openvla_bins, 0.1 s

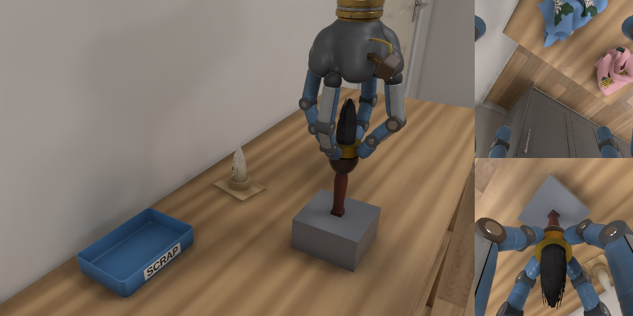R 163 -24 628, 2 89 46, -77 -28 57, 40, tips 0 -30 178, 29 1 178, -1 29 178, -30 -1 179. L -396 95 192, 2 89 46, 68 -35 64, 195, tips 0 110 179, 110 0 179, 0 -110 179, -110 0 179. Camera 461, -2 -89 -46

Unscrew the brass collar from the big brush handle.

128 128 128 127 96 111 33 128 128 128 128 127 128 128 128 128 128 128 128 128 128 128 128 128 128 255 128 128 128 128 128 128 128 128 128 128 128 128
